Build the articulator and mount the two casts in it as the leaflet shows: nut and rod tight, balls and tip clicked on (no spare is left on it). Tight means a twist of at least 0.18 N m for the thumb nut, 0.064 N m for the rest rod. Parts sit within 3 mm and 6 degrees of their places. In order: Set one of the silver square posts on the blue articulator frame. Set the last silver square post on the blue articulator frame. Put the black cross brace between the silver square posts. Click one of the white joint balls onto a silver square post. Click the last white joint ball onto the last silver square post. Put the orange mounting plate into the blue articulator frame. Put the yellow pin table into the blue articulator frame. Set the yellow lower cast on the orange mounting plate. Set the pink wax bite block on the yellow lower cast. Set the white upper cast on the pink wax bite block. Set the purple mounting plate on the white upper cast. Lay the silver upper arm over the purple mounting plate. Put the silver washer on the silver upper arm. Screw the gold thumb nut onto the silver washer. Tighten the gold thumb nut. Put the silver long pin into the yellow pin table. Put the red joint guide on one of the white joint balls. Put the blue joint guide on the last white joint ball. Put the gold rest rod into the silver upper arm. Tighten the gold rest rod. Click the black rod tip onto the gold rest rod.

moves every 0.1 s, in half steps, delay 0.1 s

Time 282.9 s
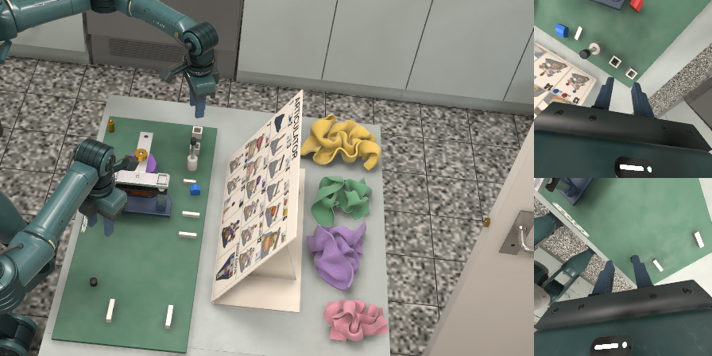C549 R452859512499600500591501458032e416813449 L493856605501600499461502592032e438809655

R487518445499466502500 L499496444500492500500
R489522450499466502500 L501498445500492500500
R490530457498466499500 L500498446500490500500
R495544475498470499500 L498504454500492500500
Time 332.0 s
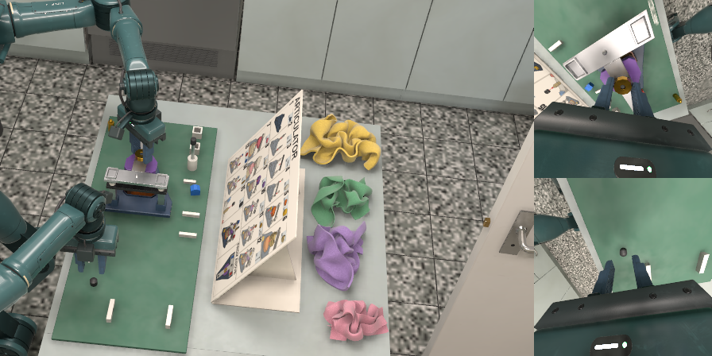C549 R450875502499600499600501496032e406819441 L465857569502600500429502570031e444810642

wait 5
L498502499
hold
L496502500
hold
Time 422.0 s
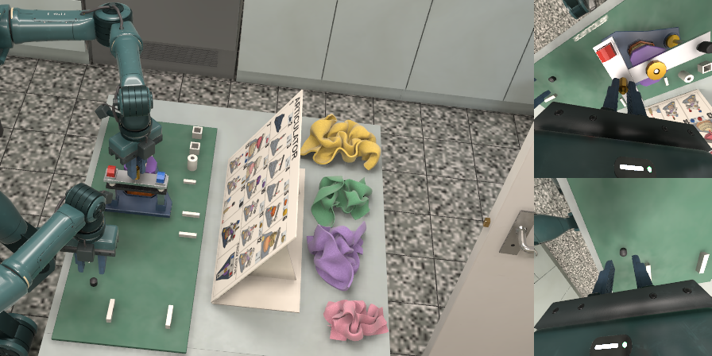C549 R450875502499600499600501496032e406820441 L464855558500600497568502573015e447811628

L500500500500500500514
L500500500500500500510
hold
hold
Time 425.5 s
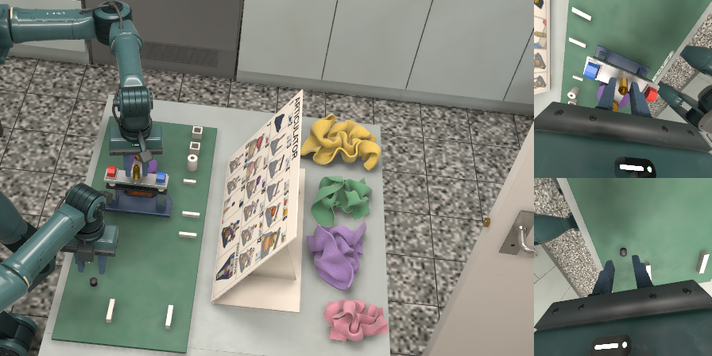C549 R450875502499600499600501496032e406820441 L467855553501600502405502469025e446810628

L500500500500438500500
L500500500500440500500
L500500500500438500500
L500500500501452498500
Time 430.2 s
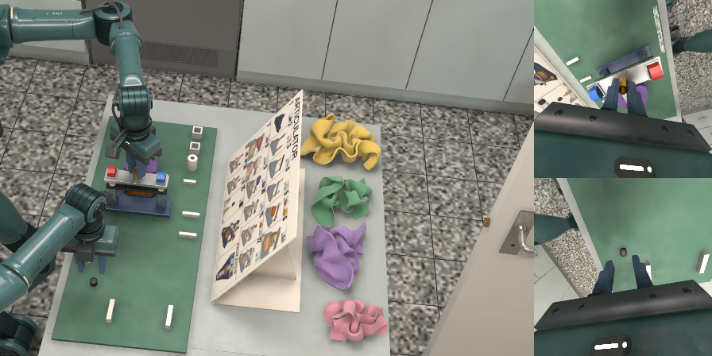C549 R450875502499600499600501496032e406820441 L464855555503600499433503574015e446810629

L501500498500580500500
L501500498500580500500
L500500500500580500500
L500500500500580500500
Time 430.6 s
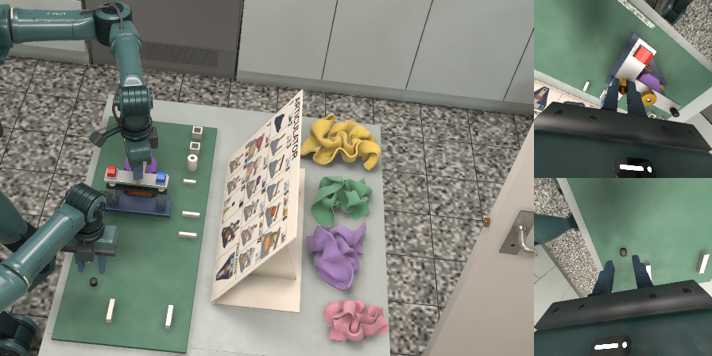C549 R450875502499600499600501496032e406820441 L463855556502600498486503599015e446811629

L500500500500580500500
L500500500500580500500
L500500500500580500500
L500500500500580500500
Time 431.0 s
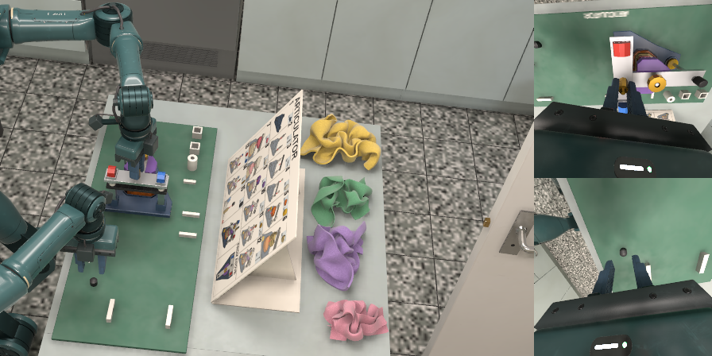C549 R450875502499600499600501496032e406820441 L463855558501600497545503589015e446811629

L500500500500562500500
L500500500500530500500
hold
hold
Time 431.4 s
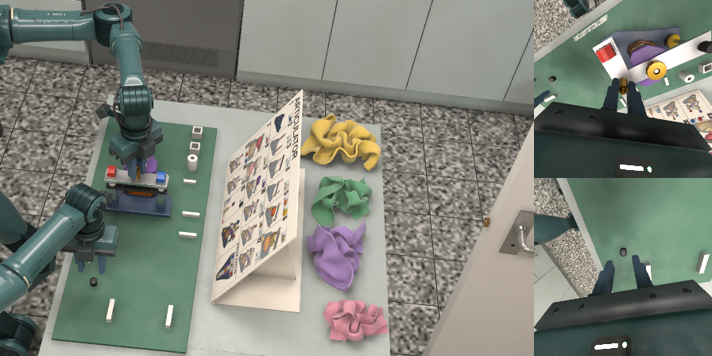C549 R450875502499600499600501496032e406820441 L464855559500600497568503573015e447811629

L500500500500500500515
L500500500500500500510
hold
hold
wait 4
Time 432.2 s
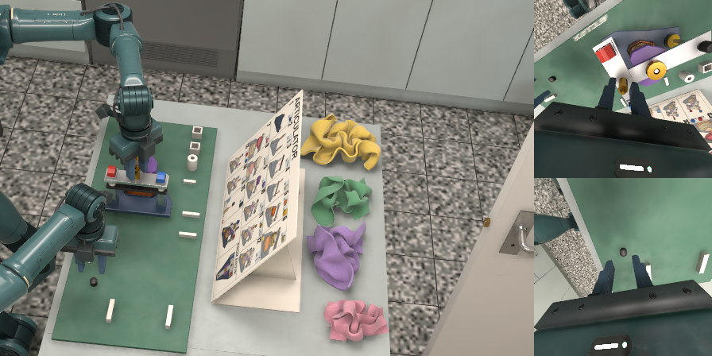C549 R450875502499600499600501496032e406820441 L464855559500600497568503573025e447811629

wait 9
L500500500500486500500
L500500500500462500500
L500500500500444500500
L500500500500438500500
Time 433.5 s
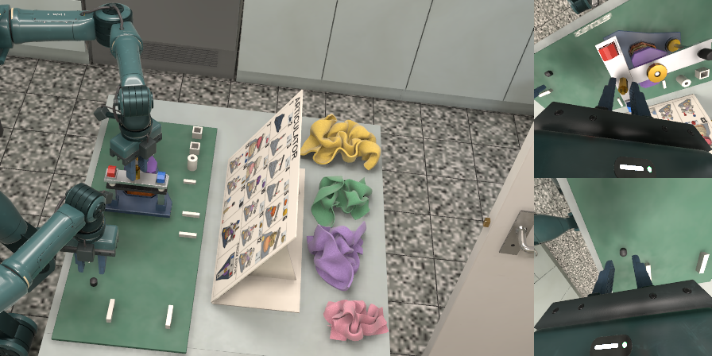C549 R450875502499600499600501496032e406820441 L463855558500600497548503588025e447811629

L500500500500438500500
L500500500500438500500
L500500500500440500500
L499500502500440500500
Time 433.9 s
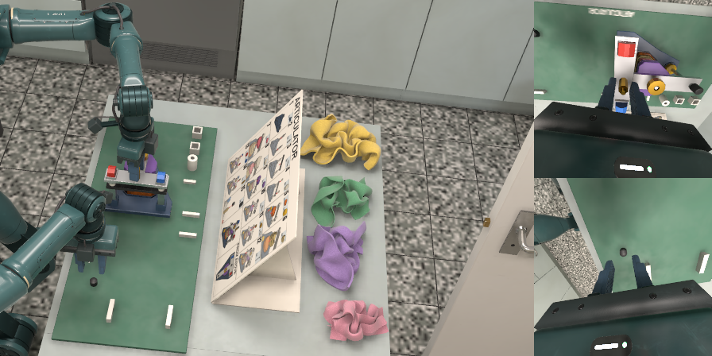C549 R450875502499600499600501496032e406820441 L463855557502600497509503600025e447811629

L499500502500438500500
L500500500500438500500
L500500500500438500500
L498500499500438500500
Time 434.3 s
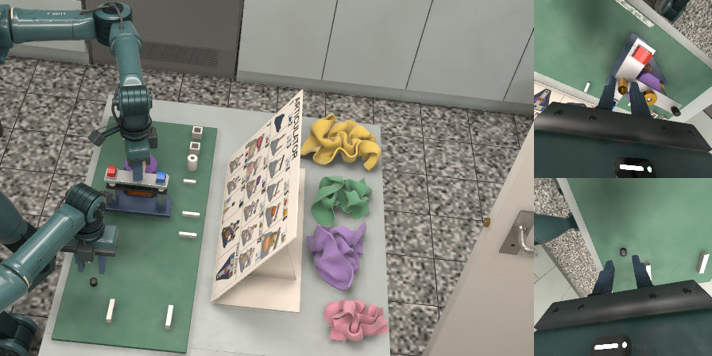C549 R450875502499600499600501496032e406820441 L463855555503600498464503593025e446811629

L500500500500438500500
L500500500500438500500
L500500500500438500500
L500500500500440500500
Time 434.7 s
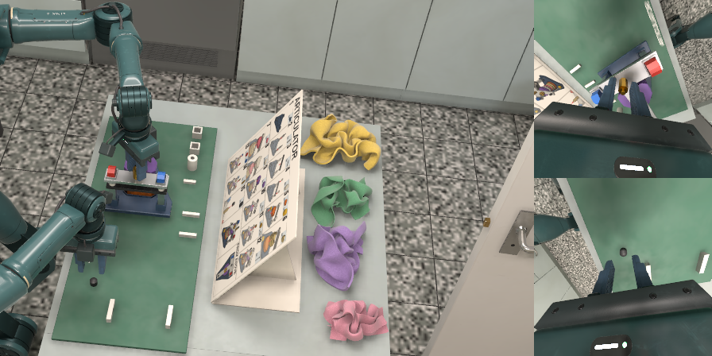C549 R450875502499600499600501496032e406820441 L464855554503600500422503562025e446810628

L500500500500440500500
L500500500500438500500
L500500500500438500500
L500500500500438500500
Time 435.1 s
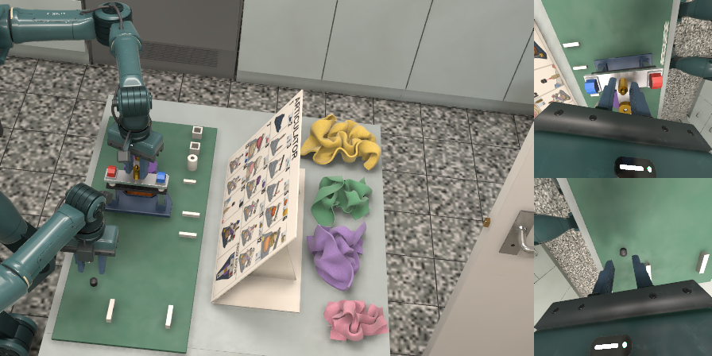C549 R450875502499600499600501496032e406820441 L465855553503600501404503527025e447810628

L500500500500438500500
L500500500500438500500
L500500500500438500500
L500500500500438500500
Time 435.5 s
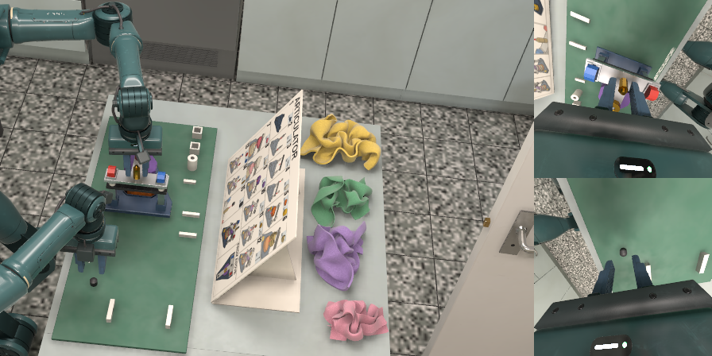C549 R450875502499600499600501496032e406820441 L467855553502600503402503481025e447810628

L500500500500438500500
L500500500500438500500
L500500500500438500500
L500500500500452500500
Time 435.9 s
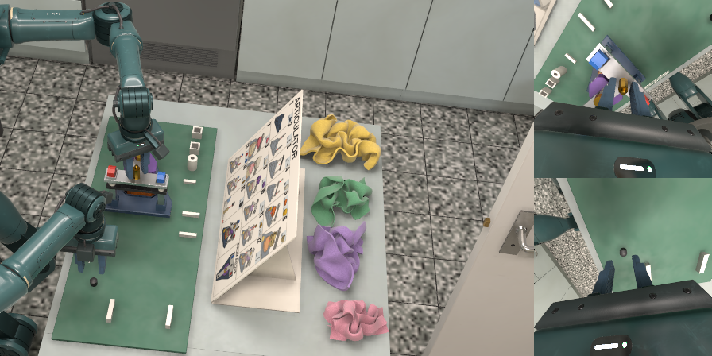C549 R450875502499600499600501496032e406820441 L468855554501600503421503438025e447810628

hold
L498500499500494500500
hold
L500500500
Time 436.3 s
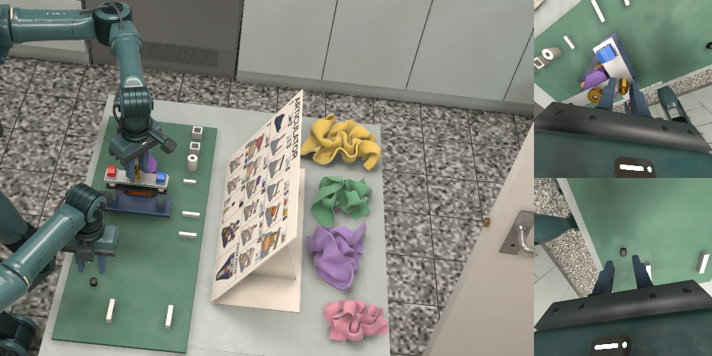C549 R450875502499600499600501496032e406820441 L468855554500600503432502426025e447810628

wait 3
L500500500500500500494
hold
hold
L500500500500502500494
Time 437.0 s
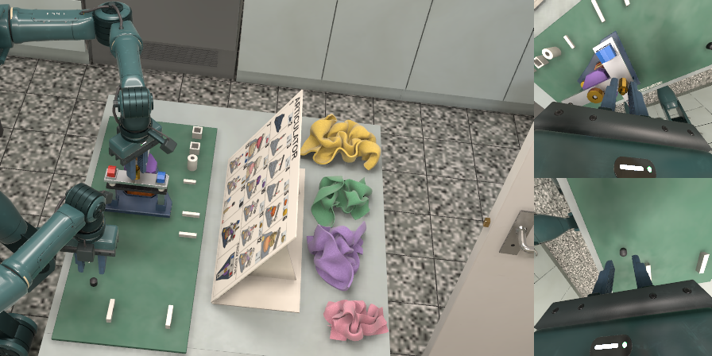C549 R450875502499600499600501496032e406820441 L468855554500600503432503426019e447810628

hold
L500500500500500500495
hold
L500500500500500500495
L500500500500500500504
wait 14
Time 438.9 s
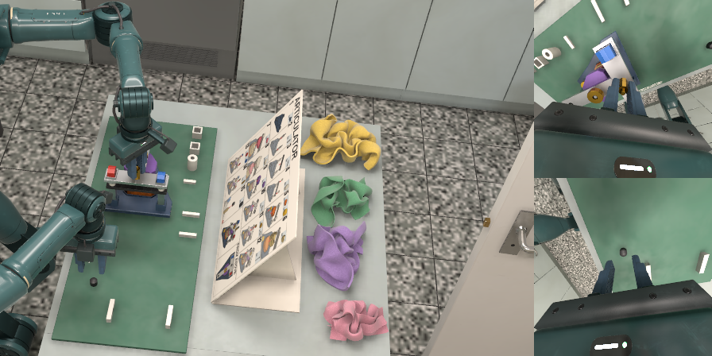C549 R450875502499600499600501496032e406820441 L468855554500600503432502427015e447810628

L500500500500518500500
L500500500500550500500
L500500500500572500500
L500500500500578500500
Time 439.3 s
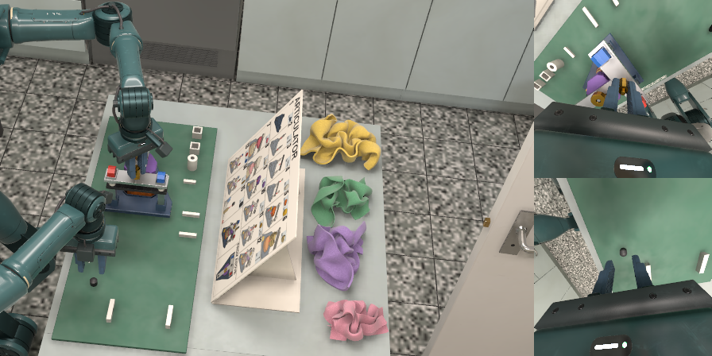C549 R450875502499600499600501496032e406820441 L467855554501600503413502451015e447810628

L500500500500580500500
L500500500500580500500
L500500500500580500500
L500500500500580500500
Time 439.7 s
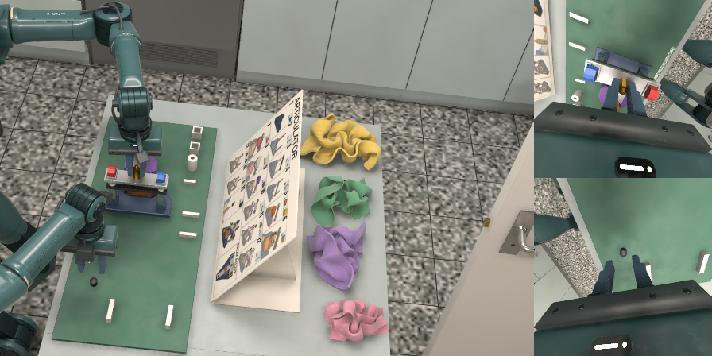C549 R450875502499600499600501496032e406820441 L466855553503600502400503509015e447810628

L500500500500580500500
L500500500500580500500
L500500500500580500500
L500500500500580500500
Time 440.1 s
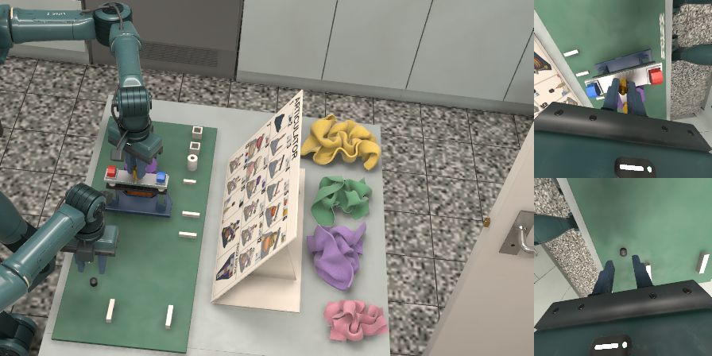C549 R450875502499600499600501496032e406820441 L464855554504600500428503569015e447811628

L500500500500580500500
L500500500500580500500
L500500500500580500500
L500500500500578500500
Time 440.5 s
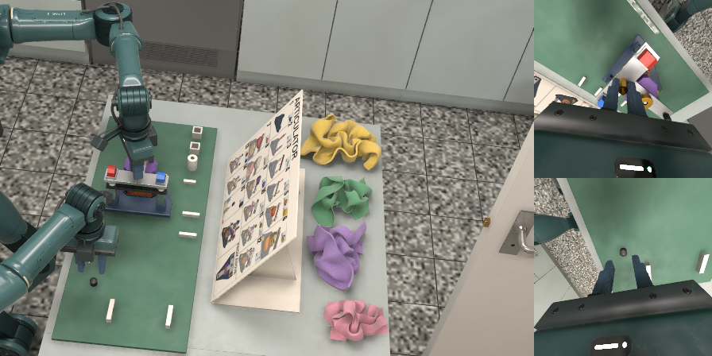C549 R450875502499600499600501496032e406820441 L463855556503600498472503596015e446811629

L502500501500580500500
L500500500500494500500
hold
hold
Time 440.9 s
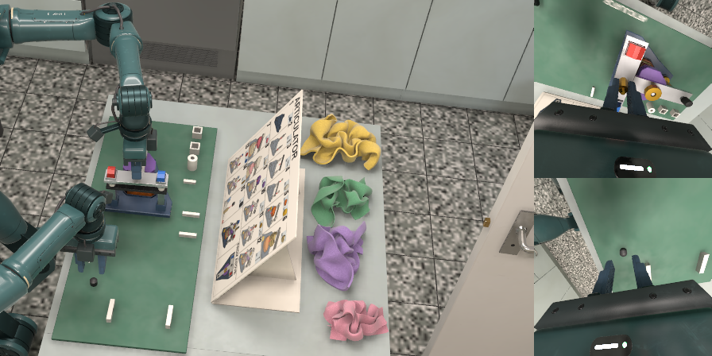C549 R450875502499600499600501496032e406820441 L463855556503600498484503599015e446811629

hold
hold
L500500500500500500514
L500500500500500500510
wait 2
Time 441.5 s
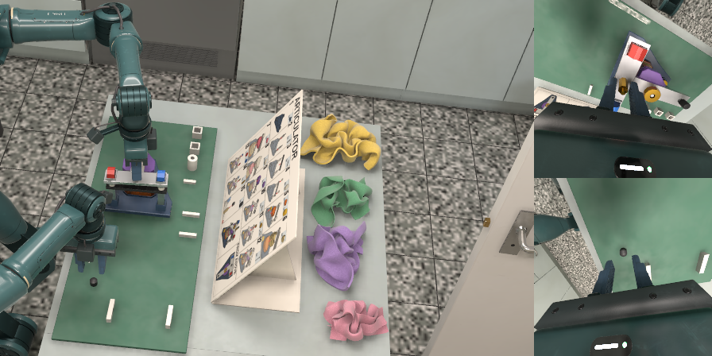C549 R450875502499600499600501496032e406820441 L463855556503600498484503599025e446811629

hold
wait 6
L500500500500490500500
L500500500500466500500
L500500500500446500500
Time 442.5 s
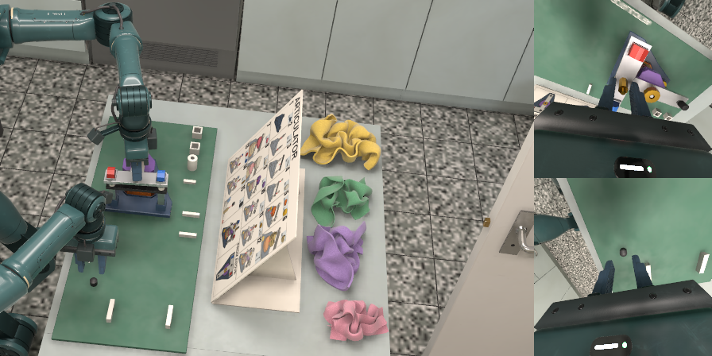C549 R450875502499600499600501496032e406820441 L463855556503600498473503596025e446811629

L500500500500440500500
L500500500500438500500
L500500500500438500500
L500500500500438500500
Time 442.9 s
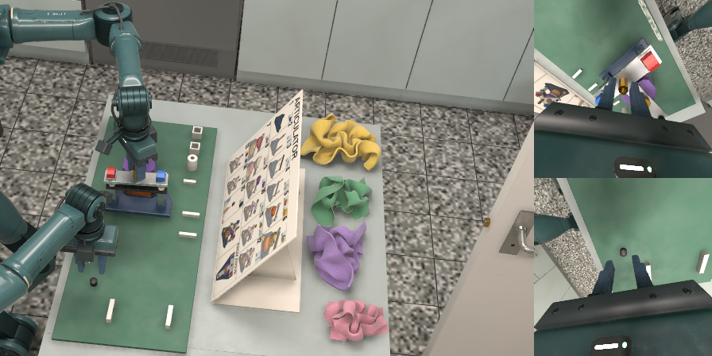C549 R450875502499600499600501496032e406820441 L464855554504600500429503571025e446811628

L500500500500438500500
L500500500500438500500
L500500500500448500500
L500500500500472500500
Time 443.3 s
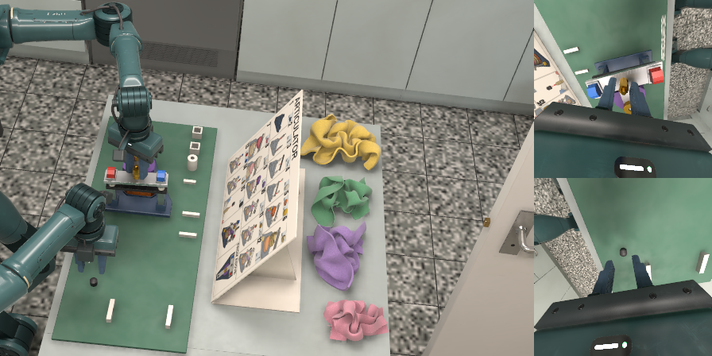C549 R450875502499600499600501496032e406820441 L465855554503600501408503539025e447811628

L500500500500492500500
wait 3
L498500499
hold
hold
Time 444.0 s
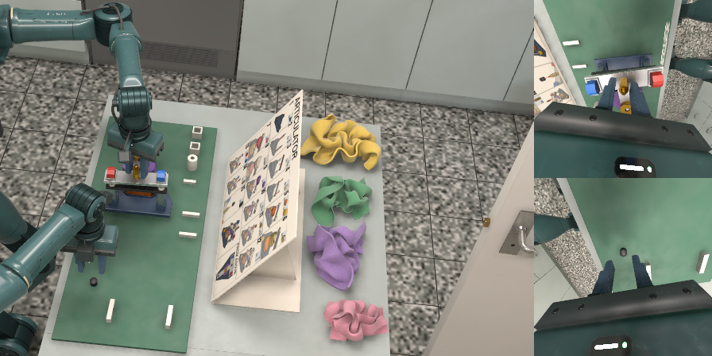C549 R450875502499600499600501496032e406820441 L465855554503600501407503536025e447811628

hold
L500500500500500500494
hold
hold
L500500500500500500494
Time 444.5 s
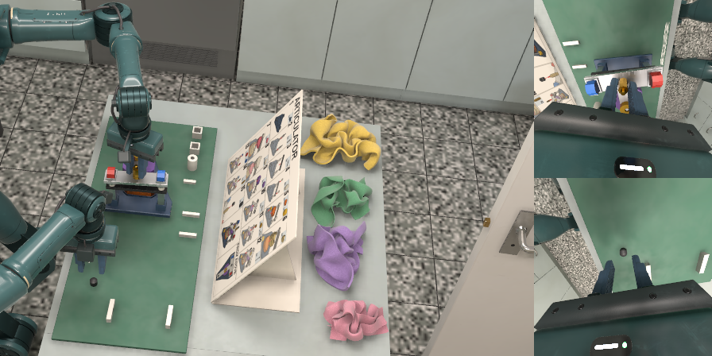C549 R450875502499600499600501496032e406820441 L465855554503600501407503536016e447811628

hold
L500500500500500500495
hold
L500500500500500500495
L500500500500500500504
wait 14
L500500500500504500500
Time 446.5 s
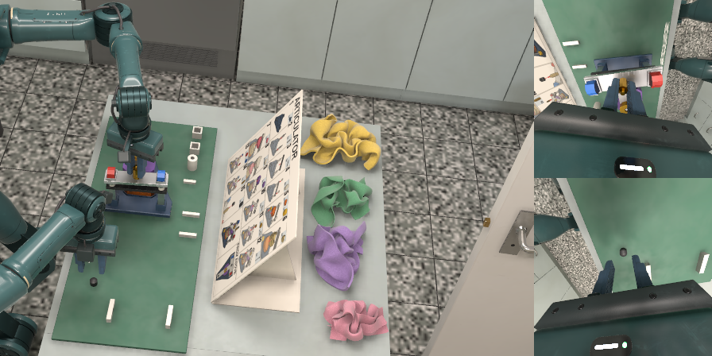C549 R450875502499600499600501496032e406820441 L465855554503600501407502536015e447811628

L500500500500512500500
L500500500500518500500
L502500501500522500500
L503500499500522500500
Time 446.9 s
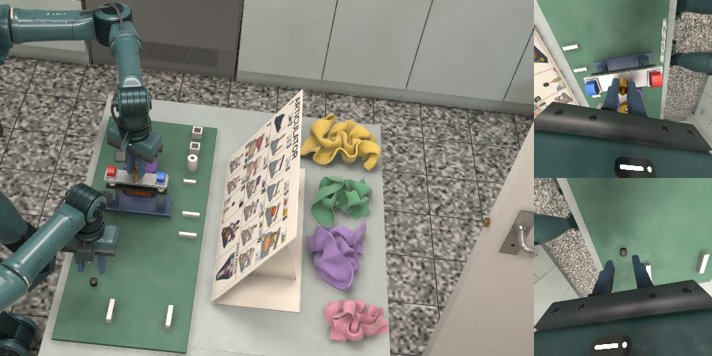C549 R450875502499600499600501496032e406820441 L464855554503600501411502546015e447811628

L501500498500522500500
L498500499500492500500
hold
hold
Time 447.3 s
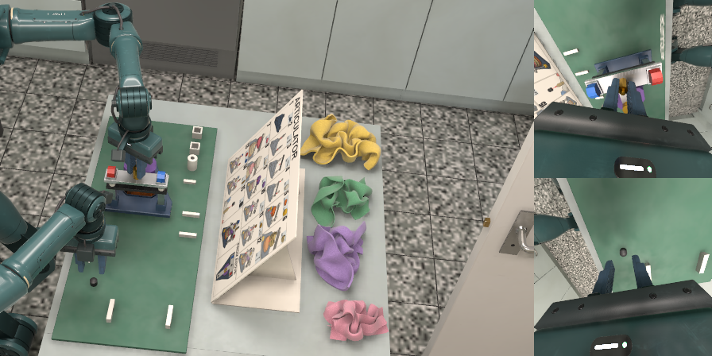C549 R450875502499600499600501496032e406820441 L464855554503600501412502547015e447811628

hold
hold
L500500500500500500515
L500500500500500500510
hold
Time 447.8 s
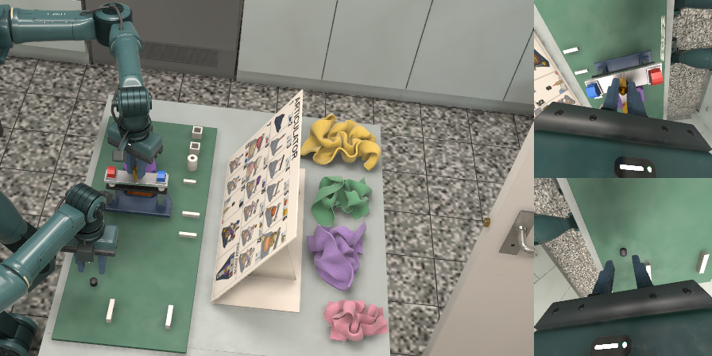C549 R450875502499600499600501496032e406820441 L464855554503600501412502547021e447811628

hold
hold
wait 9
L500500500500508500496
L500500500499514502500
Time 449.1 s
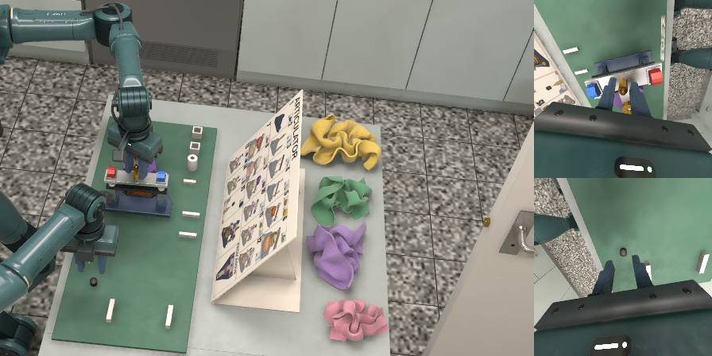C549 R450875502499600499600501496032e406820441 L464855554503600501414502550021e447811628

L500500500499516502500
L502500501499514502500
hold
hold
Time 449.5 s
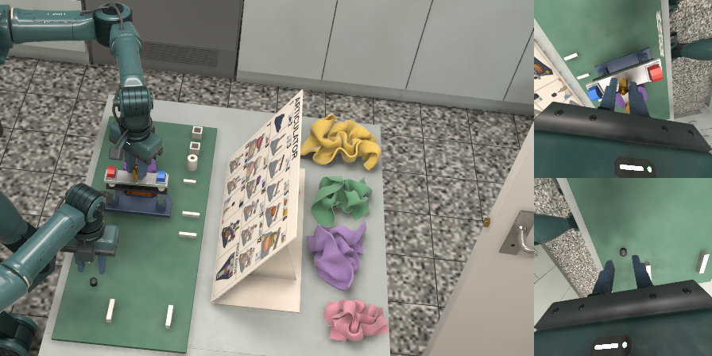C549 R450875502499600499600501496032e406820441 L464855554502600500418502557021e447811628

hold
L500500500500500500503
L502500501
L502500501500500500495
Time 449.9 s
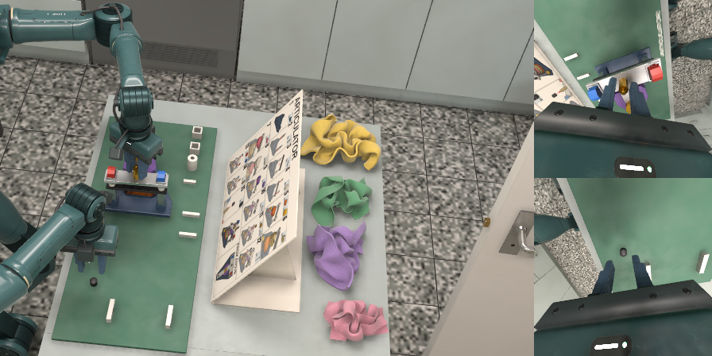C549 R450875502499600499600501496032e406820441 L464855554502600500418502557024e447811628

hold
hold
L500500500500500500505
hold
hold
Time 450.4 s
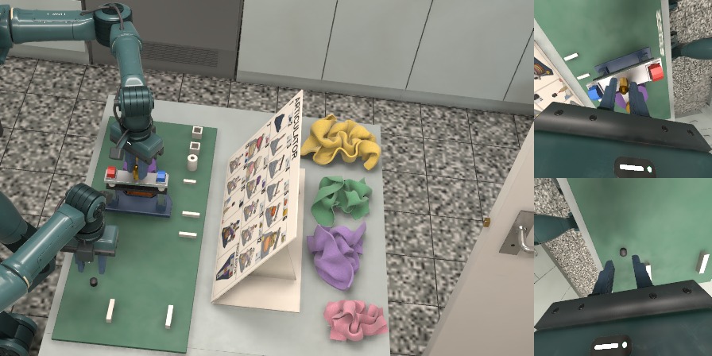C549 R450875502499600499600501496032e406820441 L464855554502600500418502557019e447811628

hold
L500500500500500500481
hold
hold
hold
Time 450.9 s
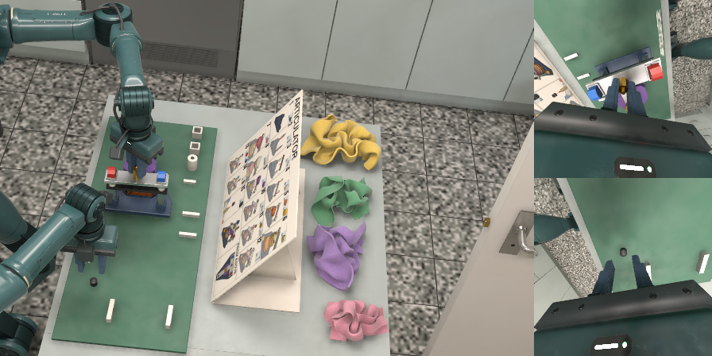C549 R450875502499600499600501496032e406820441 L464855554502600500418502557015e447811628

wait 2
L501500498500504500500
L501500498500508500500
L500500500500510500500
L500500500500510500500
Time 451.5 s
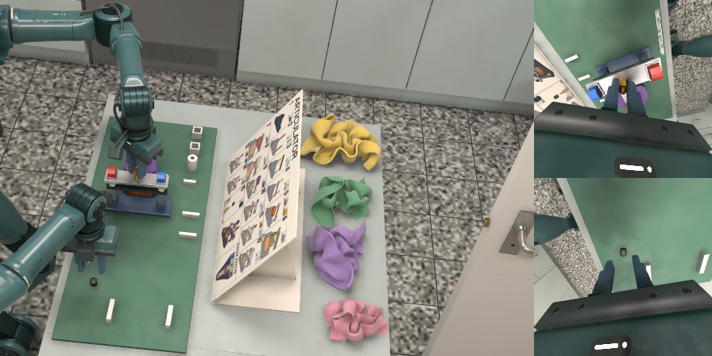C549 R450875502499600499600501496032e406820441 L464855554502600500421502561015e447811628

L500500500500510500500
L500500500500500500500
hold
hold
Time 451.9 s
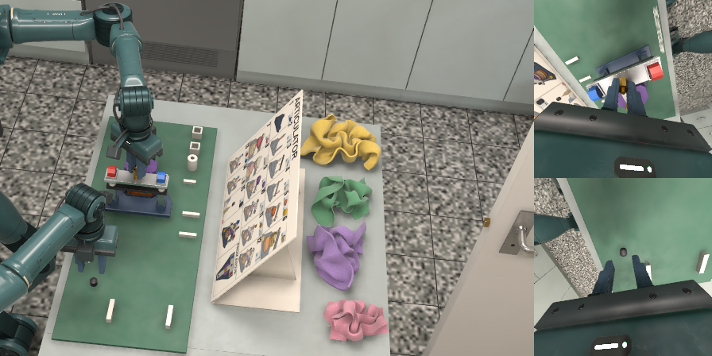C549 R450875502499600499600501496032e406820441 L464855554502600500422502562015e447811628

hold
hold
L500500500500500500515
L500500500500500500513
hold
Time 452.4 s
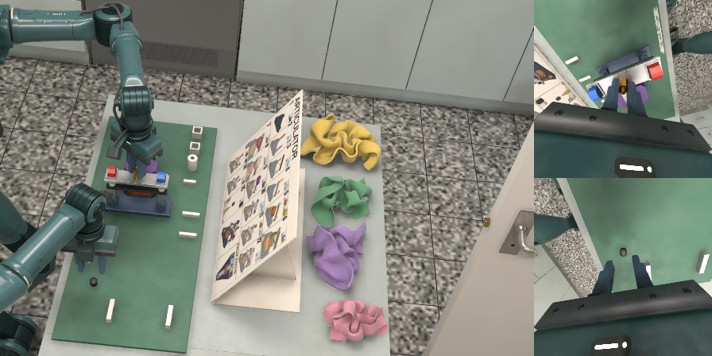C549 R450875502499600499600501496032e406820441 L464855554502600500422502562028e447811628

hold
hold
hold
R500504500500500500495 L500480500
R500510500 L499458502
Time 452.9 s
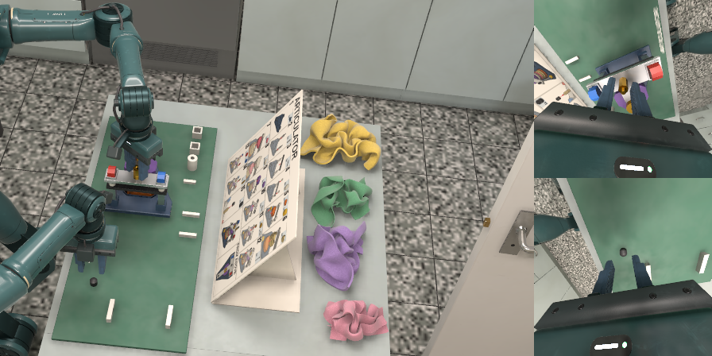C549 R450875502499600499600501496028e406820441 L464854554502600500422502562028e447810628

R502516501 L498440508
R502520501 L497434519e493446514
R499520502 L491452545
R499518502 L485478571
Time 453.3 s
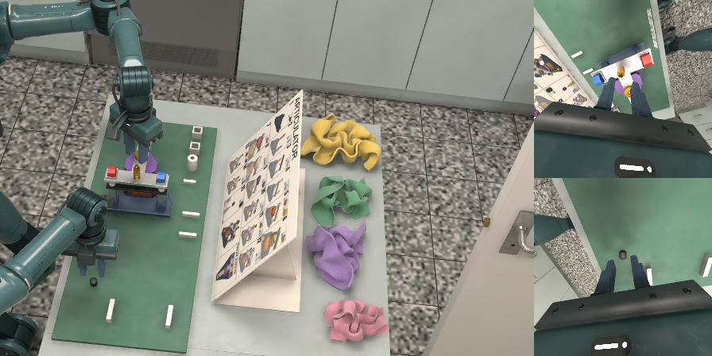C549 R450879502499600499600501496027e406821441 L463842559503600500422502562028e445802632

R501518503 L480494584
R502518501 L480496586e472488582
R500514500 L477496582e463478582
R498508499 L476496584
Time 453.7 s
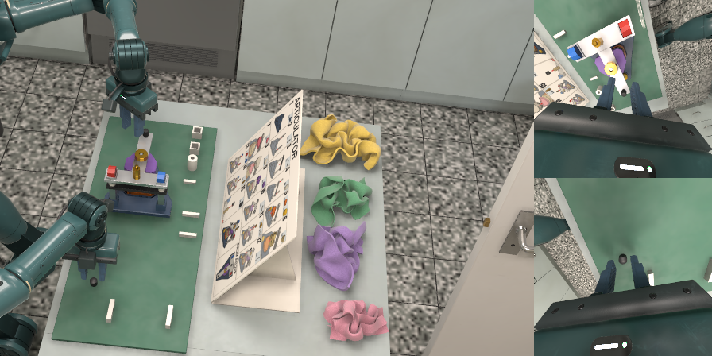C549 R450883502499600499600501496027e406823441 L459840577503600500422502562028e439800650

R500502500 L475498586
L476500584
L478502585
L478502585e448506568
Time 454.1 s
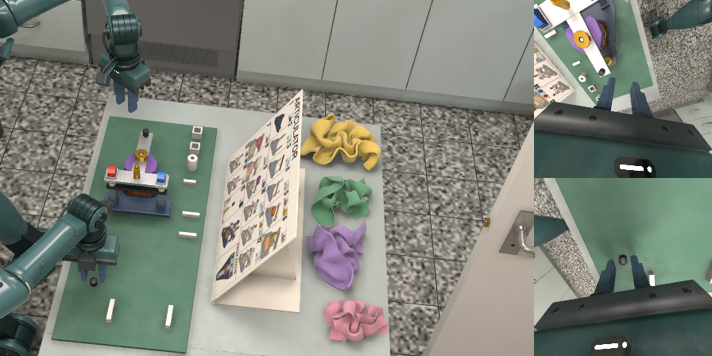C549 R450883502499600499600501496027e406824441 L454840596503600500422502562028e430802667

L480500575
L484498564
L488500547
L490500533
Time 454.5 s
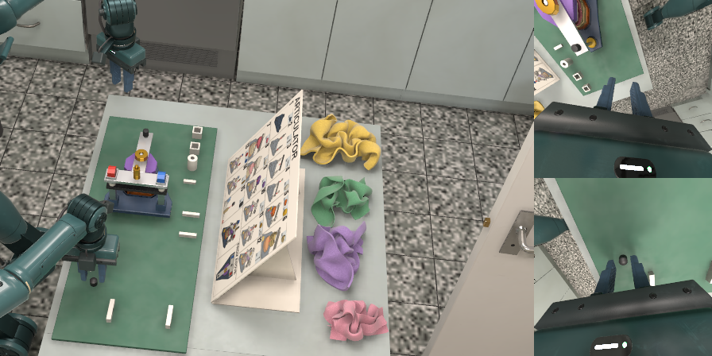C549 R450883502499600499600501496027e406823441 L450840610502600500422502562028e420803678

L496500518
hold
hold
L500500500
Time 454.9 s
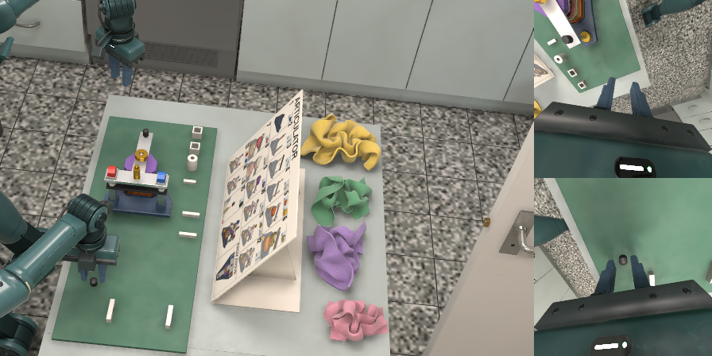C549 R450883502499600499600501496027e406823441 L449840612502600500422502562028e418804679

R500500500500500500497
R500504500500500500507
R500508500
R500510500
R500510500
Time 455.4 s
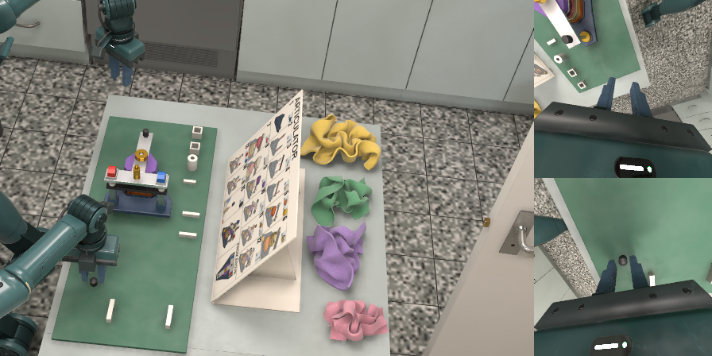C549 R450884502499600499600501496024e406824441 L449840612502600500422502562028e418804679

R501512498
R501512498
R500508500
R500504500
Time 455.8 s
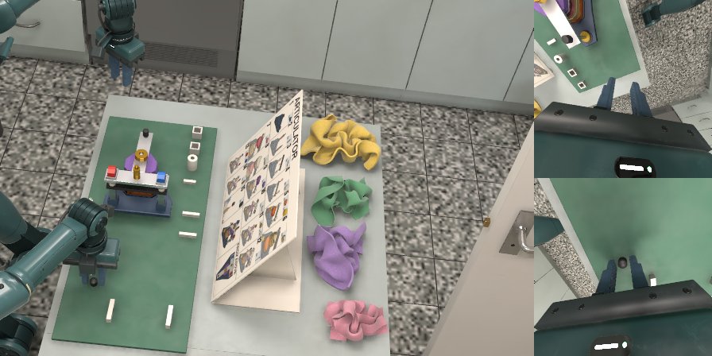C549 R450886502499600499600501496024e406825442 L449840612502600500422502562028e418804679

R500502500
R500502500
hold
hold
